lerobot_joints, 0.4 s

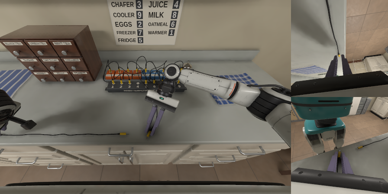R joints 69 26 -81 89 116 -90 89, 320 -20 17, -62 34 -71, 48 88 0, 16. L joints 117 92 -133 126 43 -105 -55, 305 582 50, -1 71 -71, -100 -2 0, 17. Torso joints 400. Base. Head 0 50. Camera 147 0 451, 64 0 -77, 0 -100 0
{"right_j1.pos": 69.0, "right_j2.pos": 26.2, "right_j3.pos": -80.9, "right_j4.pos": 88.5, "right_j5.pos": 116.4, "right_j6.pos": -89.6, "right_j7.pos": 89.1, "right_grip.pos": 12, "left_j1.pos": 116.9, "left_j2.pos": 92.2, "left_j3.pos": -132.7, "left_j4.pos": 125.9, "left_j5.pos": 43.5, "left_j6.pos": -105.1, "left_j7.pos": -55.0, "left_grip.pos": 13, "t1.pos": 400.1, "forward.pos": 0.0, "left.pos": 0.0, "turn_left.pos": 0.0, "pan.pos": -0.1, "tilt.pos": 50.0}

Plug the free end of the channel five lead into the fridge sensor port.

{"right_j1.pos": 69.5, "right_j2.pos": 26.3, "right_j3.pos": -80.8, "right_j4.pos": 89.6, "right_j5.pos": 116.2, "right_j6.pos": -89.6, "right_j7.pos": 89.9, "right_grip.pos": 0, "left_j1.pos": 116.9, "left_j2.pos": 92.3, "left_j3.pos": -132.7, "left_j4.pos": 125.9, "left_j5.pos": 43.5, "left_j6.pos": -105.1, "left_j7.pos": -55.1, "left_grip.pos": 13, "t1.pos": 400.0, "forward.pos": -0.1, "left.pos": 0.0, "turn_left.pos": 0.0, "pan.pos": 0.0, "tilt.pos": 50.0}
